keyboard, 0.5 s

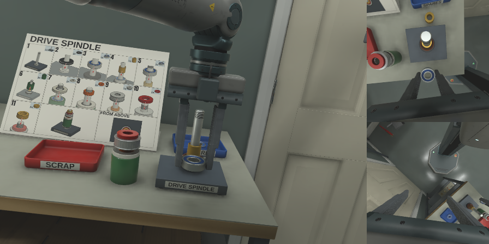R 471 -71 710, 0 100 0, -81 0 -59, 128. L 47 205 499, 0 100 -1, 100 0 5, 46. Base. Camera 1173, 3 26 97, 99 -13 0

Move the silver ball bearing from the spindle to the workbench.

L> f48 s2 x10
